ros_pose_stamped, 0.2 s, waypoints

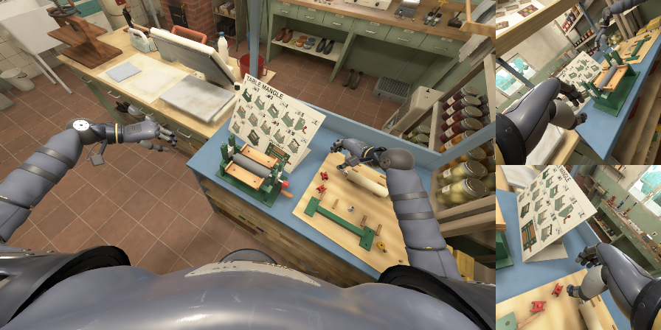R 518 -318 174, 12 12 -98, 97 17 14, 53, tips 15 14 124, 21 81 125, 4 83 125, -12 83 122, -28 84 109. L 481 301 251, 18 -40 -90, -37 82 -43, 20, tips 15 -30 125, 24 -64 126, 7 -64 126, -10 -40 66, -22 -39 59. Base. Camera 118 4 747, 52 3 -85, 6 -100 0
right_pose: {position: {x: 0.5181, y: -0.3177, z: 0.1740}, orientation: {x: 0.638, y: 0.765, z: 0.087, w: 0.009}}
right_gripper: {position: 0.0533}
right_thumb: {thumb_x: 0.0152, thumb_y: 0.0136, thumb_z: 0.1243}
right_index: {index_x: 0.0209, index_y: 0.0812, index_z: 0.1255}
right_middle: {middle_x: 0.0041, middle_y: 0.0826, middle_z: 0.1255}
right_ring: {ring_x: -0.0124, ring_y: 0.0830, ring_z: 0.1215}
right_little: {little_x: -0.0278, little_y: 0.0845, little_z: 0.1092}
left_pose: {position: {x: 0.4807, y: 0.3011, z: 0.2507}, orientation: {x: -0.203, y: 0.954, z: -0.217, w: 0.046}}
left_gripper: {position: 0.0195}
left_thumb: {thumb_x: 0.0146, thumb_y: -0.0296, thumb_z: 0.1246}
left_index: {index_x: 0.0239, index_y: -0.0641, index_z: 0.1256}
left_middle: {middle_x: 0.0067, middle_y: -0.0643, middle_z: 0.1258}
left_ring: {ring_x: -0.0098, ring_y: -0.0405, ring_z: 0.0660}
left_little: {little_x: -0.0215, little_y: -0.0392, little_z: 0.0594}
base: {forward: 0.0000, left: 0.0000, turn_left: 0.000}

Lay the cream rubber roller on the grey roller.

right_pose: {position: {x: 0.4965, y: -0.4592, z: 0.1140}, orientation: {x: 0.832, y: 0.554, z: 0.020, w: 0.002}}
right_gripper: {position: 0.0558}
right_thumb: {thumb_x: 0.0152, thumb_y: 0.0109, thumb_z: 0.1243}
right_index: {index_x: 0.0209, index_y: 0.0826, index_z: 0.1255}
right_middle: {middle_x: 0.0041, middle_y: 0.0821, middle_z: 0.1254}
right_ring: {ring_x: -0.0125, ring_y: 0.0833, ring_z: 0.1215}
right_little: {little_x: -0.0278, little_y: 0.0854, little_z: 0.1089}
left_pose: {position: {x: 0.4812, y: 0.3020, z: 0.2505}, orientation: {x: -0.203, y: 0.954, z: -0.217, w: 0.046}}
left_gripper: {position: 0.0198}
left_thumb: {thumb_x: 0.0147, thumb_y: -0.0294, thumb_z: 0.1246}
left_index: {index_x: 0.0239, index_y: -0.0645, index_z: 0.1256}
left_middle: {middle_x: 0.0067, middle_y: -0.0647, middle_z: 0.1257}
left_ring: {ring_x: -0.0099, ring_y: -0.0412, ring_z: 0.0643}
left_little: {little_x: -0.0211, little_y: -0.0390, little_z: 0.0594}
